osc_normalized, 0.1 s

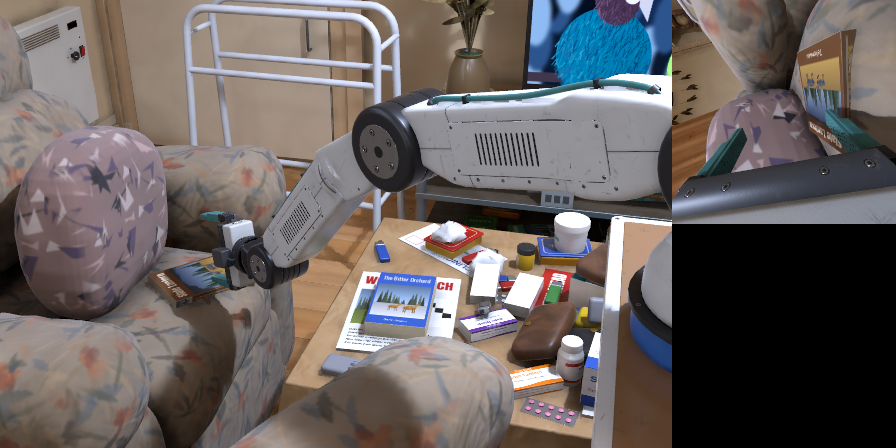R 1037 -499 129, 81 -52 -28, -19 22 -96, 110. Camera 366 735 883, 29 -84 -46, -95 -31 -3

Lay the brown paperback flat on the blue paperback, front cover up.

[0.000, 0.000, 0.000, 0.003, -0.001, 0.006, -0.99]
